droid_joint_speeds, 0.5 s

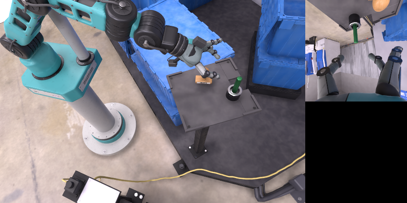R joints -85 45 70 -11 13 -94, 25 767 171, -13 79 -60, -99 -14 2, 56, tips 0 -36 122, 19 82 113, 0 35 123, -19 82 112. Camera 421 763 659, -42 -26 -87, -29 95 -14

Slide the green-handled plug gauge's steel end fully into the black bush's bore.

done
